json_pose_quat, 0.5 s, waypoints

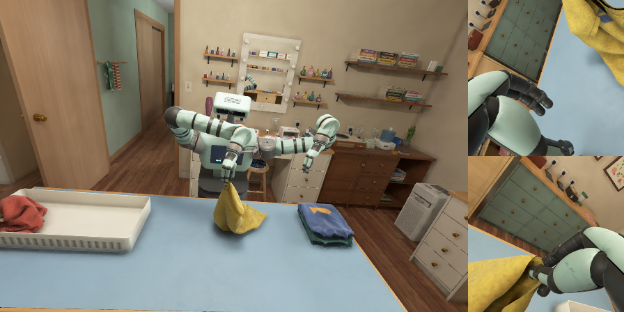R 539 -20 1090, 15 -7 -99, 87 -46 17, 0, tips 21 42 102, 18 48 107, 4 31 99. L 445 334 1132, -7 5 -100, -77 63 9, 43, tips 13 -11 104, 18 -67 105, 3 -68 105. Base. Camera 1236 -79 1514, -91 10 -41, 6 99 11
{"right": {"position": [0.539, -0.020, 1.090], "rotation": [0.072, 0.852, 0.516, 0.047], "gripper": 0.000, "thumb": [0.021, 0.042, 0.102], "index": [0.018, 0.048, 0.107], "middle": [0.004, 0.031, 0.099]}, "left": {"position": [0.445, 0.334, 1.132], "rotation": [0.019, 0.429, -0.902, -0.039], "gripper": 0.043, "thumb": [0.013, -0.011, 0.104], "index": [0.018, -0.067, 0.105], "middle": [0.003, -0.068, 0.105]}, "base": [0.000, 0.000, 0.000]}

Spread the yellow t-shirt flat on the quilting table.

{"right": {"position": [0.579, -0.052, 1.040], "rotation": [0.072, 0.853, 0.514, 0.047], "thumb": [0.020, 0.074, 0.079], "index": [0.015, 0.016, 0.089], "middle": [0.004, 0.031, 0.098]}, "left": {"position": [0.444, 0.335, 1.131]}}
